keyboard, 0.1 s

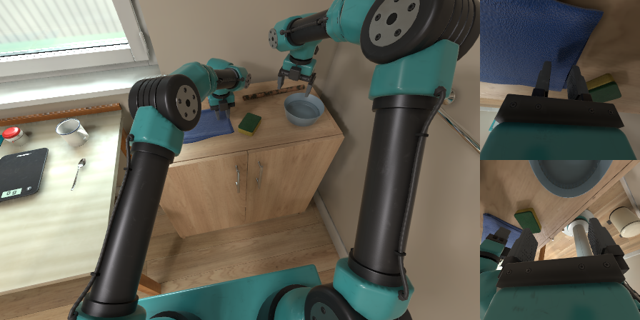R 189 502 684, 0 100 -1, 90 -1 -45, 88. L -72 651 713, 0 100 0, 97 0 26, 30. Camera 692, 0 80 59, 100 0 0

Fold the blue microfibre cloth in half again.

L> f7
